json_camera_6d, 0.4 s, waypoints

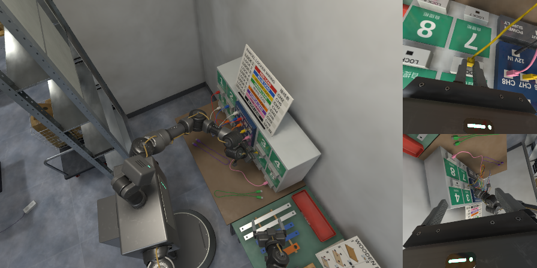R 302 411 1170, 2 -43 90, -99 8 6, 110. L 319 116 1504, 68 8 73, -43 -76 49, 15. Base. Camera 1643, -10 -49 -86
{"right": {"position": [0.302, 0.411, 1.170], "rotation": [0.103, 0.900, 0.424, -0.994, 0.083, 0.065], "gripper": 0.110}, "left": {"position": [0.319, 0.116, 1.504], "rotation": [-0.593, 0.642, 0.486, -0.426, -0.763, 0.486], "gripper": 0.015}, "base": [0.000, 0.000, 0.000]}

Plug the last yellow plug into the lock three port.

{"right": {"position": [0.303, 0.411, 1.170], "rotation": [0.103, 0.900, 0.424, -0.994, 0.084, 0.065], "gripper": 0.110}, "left": {"position": [0.326, 0.112, 1.504], "rotation": [-0.593, 0.642, 0.486, -0.427, -0.762, 0.486], "gripper": 0.000}, "base": [0.000, 0.000, 0.000]}
